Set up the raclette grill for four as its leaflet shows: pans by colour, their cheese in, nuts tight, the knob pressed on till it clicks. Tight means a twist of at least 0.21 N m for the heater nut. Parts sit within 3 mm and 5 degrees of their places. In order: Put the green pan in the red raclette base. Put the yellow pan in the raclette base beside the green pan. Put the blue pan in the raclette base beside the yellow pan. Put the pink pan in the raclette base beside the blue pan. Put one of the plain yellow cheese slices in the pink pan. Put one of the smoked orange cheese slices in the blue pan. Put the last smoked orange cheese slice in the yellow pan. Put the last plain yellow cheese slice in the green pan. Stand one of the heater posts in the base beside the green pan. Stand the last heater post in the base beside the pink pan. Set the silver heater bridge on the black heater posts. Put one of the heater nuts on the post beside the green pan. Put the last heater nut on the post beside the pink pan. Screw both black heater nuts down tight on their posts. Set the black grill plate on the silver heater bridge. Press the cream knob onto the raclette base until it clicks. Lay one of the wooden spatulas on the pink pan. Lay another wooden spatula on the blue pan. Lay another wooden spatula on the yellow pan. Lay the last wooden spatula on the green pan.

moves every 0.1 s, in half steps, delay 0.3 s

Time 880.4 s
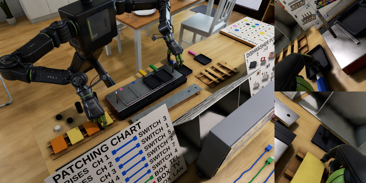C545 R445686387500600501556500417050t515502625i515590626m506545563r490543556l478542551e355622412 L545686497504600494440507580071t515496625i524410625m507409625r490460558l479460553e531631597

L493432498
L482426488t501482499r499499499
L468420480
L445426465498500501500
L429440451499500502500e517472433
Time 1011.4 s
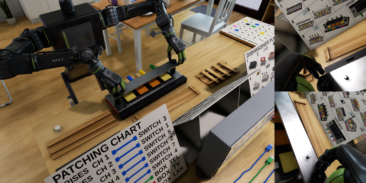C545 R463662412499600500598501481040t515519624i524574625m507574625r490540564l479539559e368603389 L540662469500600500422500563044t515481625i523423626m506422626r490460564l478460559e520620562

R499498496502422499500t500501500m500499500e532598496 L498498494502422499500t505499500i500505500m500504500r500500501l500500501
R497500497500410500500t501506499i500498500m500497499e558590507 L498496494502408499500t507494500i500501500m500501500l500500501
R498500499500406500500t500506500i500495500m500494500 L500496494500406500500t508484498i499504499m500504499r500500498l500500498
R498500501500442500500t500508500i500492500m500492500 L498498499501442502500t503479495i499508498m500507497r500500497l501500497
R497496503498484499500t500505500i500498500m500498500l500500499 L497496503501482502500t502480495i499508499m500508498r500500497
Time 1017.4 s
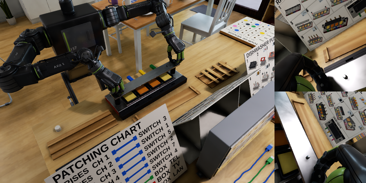C545 R463662412500600501593500463020t516529624i524564625m506565626r491540561l479539555e370616388 L540662469500600500434500575021t517473624i524437625m507437625r490460560l479460555e519621563

R496496499498594501500r499501498e582478534 L501500504500592500500
R496498499501594502500i499495498r499501499l500501499e578450543 L501500504501594502500t498483495r499499499l500499499e520468451
R494498502501598502500t499514496l500501499e575426555 L501500504502598501500
R494498502500604500500e573424565 L501500504502604499500
R494496500500606500500t499516495i499494498m499491496r500502499l500501499 L499500504500608500500t498484495r500499499l500499499
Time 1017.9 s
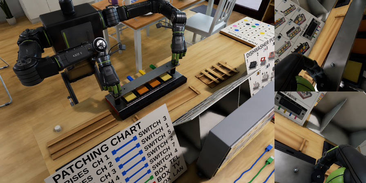C545 R463662412501600500534500406021t516528624i524564625m506565626r490541557l479540552e389612394 L540662468500600500512500599021t517472624i524436626m507436625r491459558l479460552e519620562

R494496500500604500500t499519494i499493498m499490495 L499500504500606500500
R494498502501572502500t500520493m500489495 L501500502502572499500
R494498502501530502500t500521494m500490496 L501500502502530499500
Li498512496m499511495r500499499
Lt499485496i498514496m499511496
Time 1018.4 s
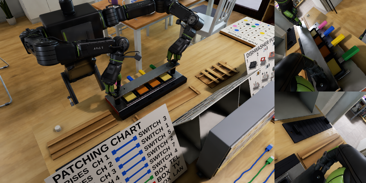C545 R463662412501600500443501418021t515527624i524563624m506564625r490543556l478542551e407602407 L539662469500600499588501547021t515471624i524436626m507435625r490458556l478458551e526611542

R496498501502496499500t501518495i499495499m499491497 L501500502502496499500t500487496i499512496m499509496r500499500
R496498501502462499500t500507498i499498499m500496498 L501500502502462499500t500495499i499505499m500504499e494500531
R496498501500418500500t500499500i500501500m500501500e461468479 L501500504502420499500t500501500i500499500m501499500r500501500
R496498501500394500500t500497500i500503500m500503500e443450474 L501500504501394498500t501503500i499496500m501497500r500501500
R496498501502390501500t499496500i500505500m500505500 L501500502500388500500t501505500i499495500m500496500
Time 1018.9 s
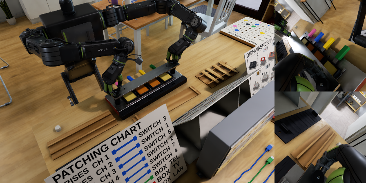C545 R463662412501600499433500426021t515527625i524563625m506564625r490543556l478542551e409603409 L539662468499600499593501536021t515471624i524436626m506435625r490457556l478458551e527611538

R496500501502394501500t499493499i500510500m500510500r500498504l500498503 L499500498500394500500t500508500i499490499m500493499r500500503l500501503
R498500501502398499500m500508500r500499504l500499503 L501500496500398500500i499491499m500493499r500501504
R498500501499404498500t500497500i500505501r500498507l501498506 L499500496498404501500i499492499m500496500r500502507l501502506
R497498503499406498500m500501500l501500503 L498498499498408501500i500495500m500500501r500501505l500501503
R497498505502410499500r500500503l500500503 L496498501500412500500t500501501i500498501l500500503
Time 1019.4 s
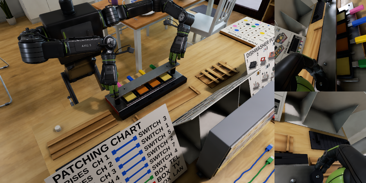C545 R463661412500600500513500401032t515522624i524569625m506570625r490542557l478542551e394596400 L540662469500600501533499594033t515477624i524430625m506429625r490458557l478458551e521617559

R499498502502410499500r500500502l500500502e429520475 L496500501500410500500t501496500i500501501m500501500r500500503l500501503
R499500502501410498500r500500502 L496500501500410500500t501490499i500505500m500503499r500500501l501501501
R496498501499412498500 L499500502500412500500t501490498i500506499r500500497l501500498
R496498501499418498500r500500502l500500501 L498498501500418500500t500504501i501502500m500499501r500500501l500500501
R498498501502422499500 L498498499500422500500t501508501m500498501l500500502e522458442
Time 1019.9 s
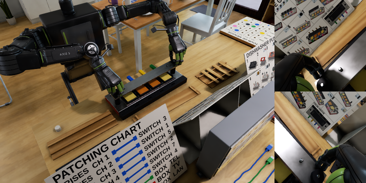C545 R463662412499600500584501445040t515519624i524574626m506575625r490541564l478540557e374600391 L540662468500600500450500587041t515480624i523422625m507426625r490460564l478460557e518622565

R500498500502424499500 L498500499502424499500t500509501r500500502l500500502
R500498500501424498500l501499501e506570490 L499500502502424499500r500500501l500500501
R498498501499424498500t500504500i500496500m500496500e525598493 L499500502502422501500t501498500i500504500m500504500
R496500501500412500500t501506499i499497499m500497499r500500499e549594504 L498500501502412501500t501491499i499504499m500504499
R496500499500402500500t500503500i500497500m500497500r500499500 L498500499502402501500t502479496i499509498m499509497r500500497l501500498
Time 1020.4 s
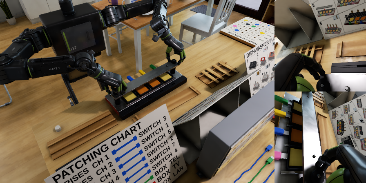C545 R463662412499600500598501518040t515519624i524574626m506575625r490541566l478540559e366608388 L540662469500600499404500529040t515481624i524426625m507426625r490460565l479461559e523614553

R496500501500430500500t500510500i500495500m500490500 L496500501502430499500t503471492i498513497m499513496
Rt500503500i500497500m500498500 L499498502502474499500t503475492l501500497
R499498502498500501500t501511498i499494499m500495498r500501498l500500499 L502498506502498499500t505475492i499509498m500509498r500500497l501500497
R499498502500510500500t502518494i499491497m500492496r500500497l500500497 L501498504502510499500i499509498m500509497
R498498501500540500500t502523492i499489497m499489496r500500497l501500497 L501498504502540499500t504474491m500508497r500500497l500500498
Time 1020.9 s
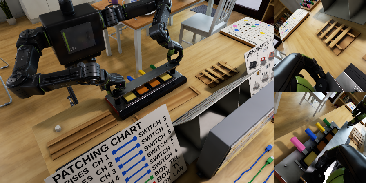C545 R463662411500600500560500580030t515524624i524570625m506569625r490540566l479539560e377625389 L539662468500600499410500457023t513472623i523435624m506435623r490460563l479461558e526605533

R498498501500576500500t502515495i499493498m499493497r500500497 L502498501501576502500r500500497l500500498e492516570
R499496502499590498500t502516495i498492498m500491497r500500497l501501497e446462490 L502498501501590502500l500500498
R499496502499588498500i498491498r500500497 L501498504500588500500r499499498l500499498
R499496502500584500500t502520493i498489497m500489496r500500497l500500498 L502500501499586498500
R498496501500582500500t502522492i498487496m500488496r500500497l500500498e497452503 L502498501499584498500
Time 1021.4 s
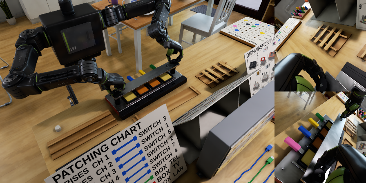C545 R463662411499600500580501560021t515530623i524566625m505567624r490540563l479539557e371624388 L539662469500600500402500483021t514472624i523435624m506436623r491460560l479461554e526607541

R498496501500582500500t503524491i498487496m500487495l500500498 L502498501500582500500t501475491i499510497r500499499l500499499
R499496498500584500500r500501498l500501498 L502498501500584500500
R499496498502586499500 L501498502500588500500
R498496499499588498500e558476516 L501498502498590499500r500499499l500499499
R498496499500590500500m499488496r499501499l500501499 L502498501498590499500
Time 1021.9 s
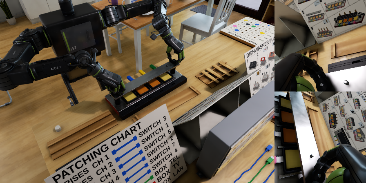C545 R463662412499600500599500486021t515531623i524566625m506567625r491540559l479540553e367612388 L539662469499600500418499557021t515471624i523435625m506437623r490459557l479459552e520618560

R498496499500590500500t502521493i498489497m499490497 L501498502500588500500
R498496499500578500500t501516495i498491498m500492498e569484527 L500498500500578500500t500477492i498512497r500499499
R498496499498546501500t501518494i498490497m500492497r500501499 L500498500498548501500
R496496499t501522492i498489496m500491496
Rt502525490i498488496m500489495r500502499
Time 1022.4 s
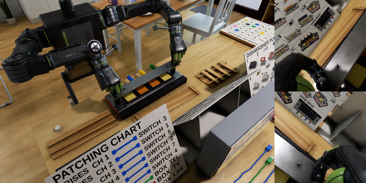C545 R463662412500600501558500418020t516530624i524566625m505565625r490541557l478541551e382608392 L540662469500600501485499599020t515470623i524434625m506436624r490458556l478458551e518621565

hold
R496496499502512499500t502525491 L500498500499512498500
R497496497502546499500 L501498502499546498500t499478492i499512496
R498496499500578500500e564476539 L501498502502580499500
R498498499501596502500e572438560 L500500500502598499500e527460431
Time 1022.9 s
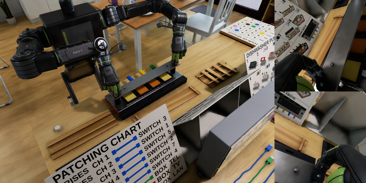C545 R463662412500600500540500408020t515530624i524565625m506565625r490543556l478541551e387606394 L540662469499600500505500600020t515470623i523434625m506436624r490457556l478458551e519620563

R495496497500602500500 L500498500500602500500
R495496497500604500500e561504544 L498498501500604500500
R495496497500596500500 L498498499500598500500t502480493i498513496m500511496
R494496500500560500500 L498498501498562501500
R494498500502522499500t504526490i498488497m500489496 L496498501498524501500
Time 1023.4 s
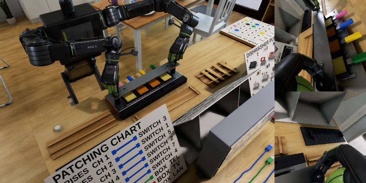C545 R463662412501600500473500404020t515529624i524565625m506565625r490543556l478541551e402600404 L540662469500600500567500574020t512468623i524433625m506434624r490457556l478458551e524613550

R493500498t505528490i496486496m501488496l500501500
hold
R496502499501492502500t501494500i498505500m502506501r500498507l502498506 L497498503502494499500t501484495i498510497m500508497l501500500
R495502497501456502500t501491500i498509500m502510500 L499498502502456499500t500495498i499503499m500503499l501500500
R495502497502414499500r500499507l502499506e457462478 L499498502500414500500t500501500i500499500m500499500l500500501e484516581
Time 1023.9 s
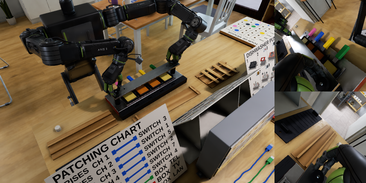C545 R463661412501600499433500426021t514529624i526565625m505564625r490543556l477542551e408603409 L540662469500600499593501536020t513469623i524433625m506435624r491457556l477458551e527610538

R496500501502394499500m501506500r500499505l501500504e441448474 L499498502498394499500t501503500i500496500m500497500l499500500
R497498505500390500500 L497498503498390501500t502505500i500495500m500496500l500500499
R499500502500398500500 L498498501498396501500t503510501i500491501m500493500r500502505l501501503
R498502501502404499500 L499498496498404501500i499491501m500493501r500501506l502501504
R498500499502410499500 L497498497500410500500t502506501i499496501m500497501r500500507l502503506
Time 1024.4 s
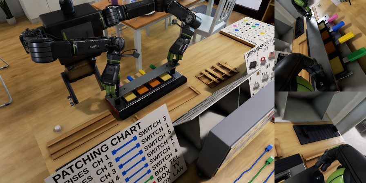C545 R463662411501600500479500402038t515520624i524574625m507574625r490541564l478540558e401596405 L540662469500600501563499577025t511471623i525432624m506431624r490457555l476458551e524613551

R498500499500412500500 L498500499500410500500i499501500r500501506l502502505
R498498501500414500500 L498500501500412500500t501500500i500503500l501501504
R497498503502412499500e429520475 L499500502500410500500m500501500
R499498502502410499500 L499500502500410500500
R498498501502414499500 L498500501500412500500
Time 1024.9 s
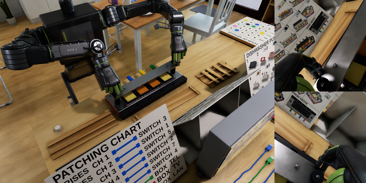C545 R463662411500600500563500422039t515520624i524574625m507574625r490540566l478539560e381597394 L540662469499600500479500598042t514481624i524424625m506425625r491459563l478461557e518622565

R498498499501420498500 L498500501502418499500r500500501l501500501
R498498499501424498500 L498498501502424499500e522456442
R500498500502426499500 L498498501500424500500
R500498500502426499500e512572491 L499498502500424500500
R498498501500422500500t500504500i500496500m500496500e525600493 L499500502502422501500t501495500i500504500m500504500
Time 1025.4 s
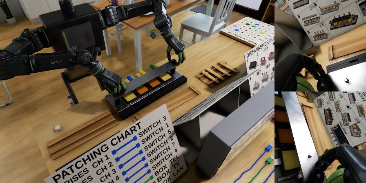C545 R463662412499600499600501492039t515520624i524574625m507574625r490540566l478539560e367603389 L540662469500600499415500553040t515481624i524426625m507425625r491460566l478461559e521618559

R496500499500412500500t501507500i499497500m499498500r500500499e549594504 L498500501502412501500t501494500i499503500m500503500r499500499l500500499
R498500499500404500500t500503500i500497500m500497500r499500500 L498500499500404500500t501497500i500503500m500503500r499500500
R498498501499432498500t500507500i500492500m500492500 L498500499500434500500t501490500i500510500m500510500l500501500e505476434
Rt500507498i500496499m500496499r500500499l501500499 Lt503491498i500505499m500504499r500500499l501500499
R497498503498502501500t500502500i500497500m500498500r501500500l501500500 L497500503502500501500t504481495i499508498m500507497r500500497l501500497
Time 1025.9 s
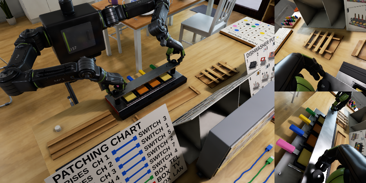C545 R463662411499600500580500560034t515523624i524571625m507572625r490541566l478539560e371622388 L540662469500600499402500482035t514478624i524428625m506428625r490460566l479461560e526607541

R497500503500514500500t500503500i500494500m500496500 L497500503502512499500t505474491i498508497m499507496
R496500501500544500500i500496501m500497501 L501500502500542500500i499507498r500500497
R498502499499578502500t501504500i500494499m500496500r499500500 L502500501500578500500t504474492i499511497m500508498r500500497l501499498
R498500499501592502500t502506500i499495499m500495500e450462491 L502500501500592500500t502475492l501499498
R498500501500588500500t503510498i498492498m500494498r499500499l501500499 L502500501500588500500r500500497l501499498
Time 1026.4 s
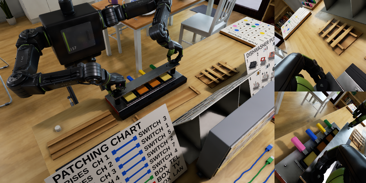C545 R463661412501600500562500578026t514526624i524567626m506567625r491540566l478539559e376625389 L539662469500600500409500458022t514473623i523436624m506436623r490461564l478461557e526604534

R500500500499584498500t504521494i498487497m499490496r500500497l501500497 L502500499500586500500t498475491i498512496r500500497l501499498
R499500498499582498500t503527490i498485495m499486494e495452503 L502500499498584501500l500499498
R498502499500580500500t502524491r500500497l501500497 L500498500498582501500
R498504499500580500500t502522492i497490496m501490496r500500497 L500498500498584501500t496475491i499513496r500499498l500499498
R501502498500584500500t503517494i496490497m501491496r500500497l500500498 L499500498500586500500
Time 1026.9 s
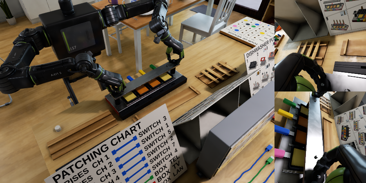C545 R463661412499600500599501515016t516531624i524561625m506564625r490540565l479539558e366616387 L540662469500600500405500531020t518472624i524435625m506438623r490461560l478460554e523614554

R499502496500588500500t503515495i497493498m501492497r500500497l500500498e558474516 L499500498499590498500t493476491
R501504496500588500500t504513496i497494498m501492497r500500497l500501498 L497500497498590501500t491477491i498515495r499499499l501500499
R500508494498590501500t505513497l501501498 L497500495498592501500
R497508490498580501500r499501498l501501498 L492500494498582501500t498479493i498522494m500507498l501500499
R495508491501548502500t508501501i497501500m502496499r499500507l501499506 L488498495501548502500t505487496i498523493r499498500
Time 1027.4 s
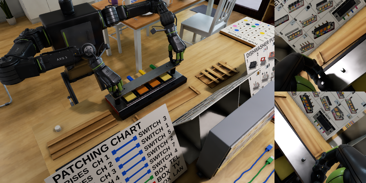C545 R463661412500600501582500442016t511532623i527561626m504565626r491540560l478539555e374607390 L540662470500600501453499588020t522470623i524433625m505439623r491460557l477458552e518622565

Rt508506499i497499499m501496498l501499506 L483498498501518502500t510485495i499517496m500505498
R491512496t506510498i498496499m500495498r500501503l501500503 Lt510488496i498515496m500505498r500498500
Rt505517495i498491498m500494497r500500497l501501497 Lt510491498i499512497m500503499r500498499
R494512502498500501500t505522493i498489497m500492497r500500497l501501497 Lt509495499i499510497m500501500
R494514500498512501500t505520494m500493497r500500497l501501498 Lt509496500i499509497m500501500
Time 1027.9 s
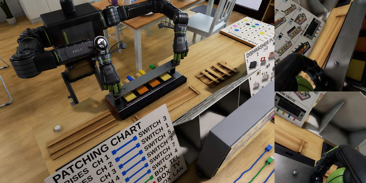C545 R464660411501600501540500409014t512532623i524559625m506563625r490540564l478539558e387605394 L542662468500600499505501600000t507456619i523438625m506445622r490458557l478458551e519620563

R494516502501550502500t504517495i499492497m500494498r500500497l500500498e549504522 Lt508504502i500503498m500495501r500502502l501501502
R494516502503586503500t504514496i499494498m500496498r500501497l500500498e576474546 Lt507516504i500494500m500486502r500504505l500501504
R493516504501600504500t506509497i499498499m500498499r500501497l500500498e583450563 L486500504t507523504i501490500m500482502r500501506l500501506
R493516504501602502500t508506499i499500500m500499500l500501498e575482555 L488500503502490501500t509517504i500495501m500491502r500501505l500501504
R490518503501604502500i499502500e566532538 L494500502502456499500t509514501i501495500m500495501r500500506l501501504
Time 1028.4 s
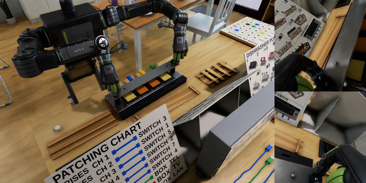C545 R464659411502600500525500403011t510533624i524556624m506561624r490540560l479541555e390605396 L541662468501600499505501600003t506457620i523436625m506443623r490457556l478458551e519620563

R490518503503590503500t505507499i499499499m499495499r499501499l500501499e553542529 L498500499500434500500t504506501i500498500l501501503
R493518504503556503500t506511497i499497499m499493498e535524522 L498500499500452500500t501502500m500498500
Rr500501499e515516509 L499498498500480500500
Rr500501499l501500499 Ll501500501
Ri499495500r500501499
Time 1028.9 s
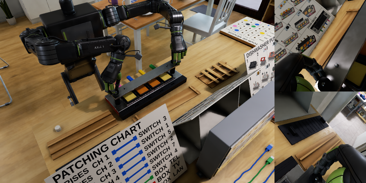C545 R463659411501600499440500420010t509534623i524557624m507562624r490541557l477541552e407602408 L540662469500600500479500598038t516481624i524428625m506428625r490460566l478461558e518622565

Rt508510498i499496500m500496499 L496500499t500492500i500507500m500507500
Rt507504500i499502501m500501500r499500502l502499502 L492500502t500487500i500512500m500512500
Rt507493501i501512501m500508501r500499505l502499504 L491502505500498500500i500512500m500512500
Rt507486501i502516501m500512501r500497507l502498507 Lt501492500i500501500m500506500
R497518503502492501500t505491501i500511501m500506501r500498508l502498506 Lt501499499i499504499m500502499
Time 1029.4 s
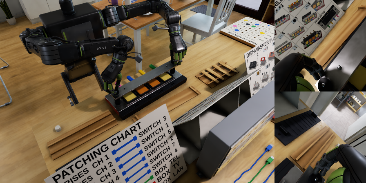C545 R463659411501600498433500426010t508534623i524556624m506561624r490542556l477542551e408602408 L540662469500600500471500596037t515480625i524428626m506428626r490460567l478461560e518622565

R496518501502464501500t505487503i500513502m500505501 Lt502488496i499510497m500507496r500500498l501500498
R499516502502434501500t504488503m500502500l501500502e473480484 Lt503478492i498515495m499512494r500500497
R499516502501422502500e465462486 Lt504471489i498518494m499515493r500500497l501499497
R497516503501420502500e460468484 L494502502501506502500m499514494r500500497
R495516505501418504500i500501500e454484475 L494502502501526502500t504473490r500500497l501499498
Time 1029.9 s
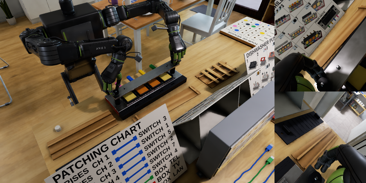C545 R463660411501600499441500419023t512532622i524570625m506571625r490540565l478539559e407602407 L539662469500600499470501595022t514472624i524434626m506436626r490460566l478461559e517622566

R493516506501426504500e457506470 L494502500502546499500r500500497l501500498
R493516506501454504500e476516479 L492502500502556499500t502473490m500512495l500499498
L492502502502558499500t500472489m500510495r499500497l500499498
L493500504501558502500
L492500502501554502500t495473489r500500497l501499498
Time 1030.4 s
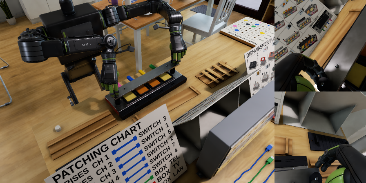C545 R463660411502600500507500400027t518531622i524573625m506573625r490540566l478539560e394595401 L540662469500600499487501599019t517471624i524434626m505439625r491460562l478460556e518622565

L490500501500534500500
L488500501502514499500t490475490i496519494m501508497r500499498l501499498
L488500503
Lt488474490r499499499
Lt487474490m502508496r499499499
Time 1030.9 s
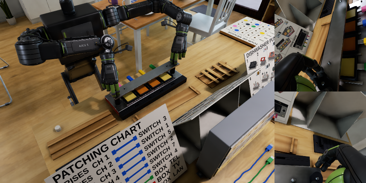C545 R464660411501600500514500401030t518528623i524573625m506573625r490540566l478539560e393596400 L540662469500600499529501596017t524469624i525434626m504441624r491460558l477458553e520619560

hold
Lt485474489i498519494r499498499l501501499
R495498503
hold
hold
hold
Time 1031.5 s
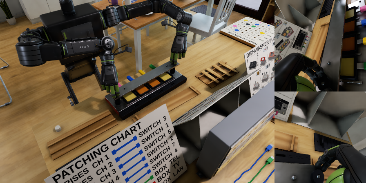C545 R463662412500600500515500401038t515520624i524573625m506573625r490540566l478539560e393596400 L540662469500600499530501595018t522470624i524434626m505441624r490459556l477458551e520619560

Rt500508500i500493500m500493500 Lt489481493i498513496m501505497r500499500l501500500
Rt500513500i500488500m500488500 Lt496495498i499504499m500502499l501500500
Rt500513500i500488500m500488500 Lt500501500i500499500m500499500r500501500l500500501
R496498501t500505499i499497499m500498499 Lt500503500i500497500m500497500l500499500
Rt501518495i498490497m499491496r500501498l501501498 Lt499505500i500495500m501493500l500500501
Rt501509498i499493499m500495498r500501500l501500500 Lt495509500i499491499m501486500r500501505l502501503
Rt502519495i499488498m500489497r500501498l501500498 Lt494507500i499493499m501487500r500500507l502502505
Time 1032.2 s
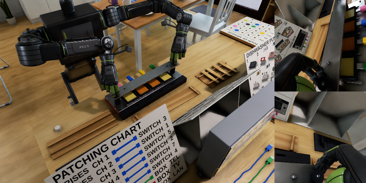C545 R463662412500600500515500401025t515526625i525566626m507566626r490540566l478539560e393596400 L540662469500600499530501595020t523471624i525433626m504440624r491459556l477458551e520619560

R496500501500504500500t502527490i498485495m500485494r500500497l501500497 Lt494504500i500497500m502493500r500500507l501501504
R499502502500524500500t500530488i497482493m499483493 Lt496501500i500501500m501499500r499500505l501501504
R499504502500544500500i496483494r499500497 Li500502500l501501503
R499504502500552500500r499500497l501501498 Lm500502500r500500502
R496506501500556500500l501501498e540500527
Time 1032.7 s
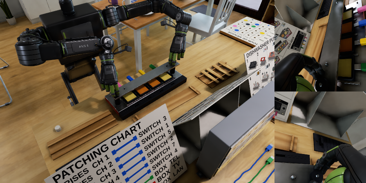C545 R462661412500600500513500401019t521531624i525564626m506566626r491540564l478539558e394596400 L539662469500600500531500595039t518479624i524425625m505425625r491460562l477460556e520619560

R494506500500558500500r500500497l501501498 Ll501500501
R492506500501554502500r500501497l500501498e533530514
R488504503501534502500t507530489l500501498e519536503
R488504503r500501498l500501498 Lm500500501
hold
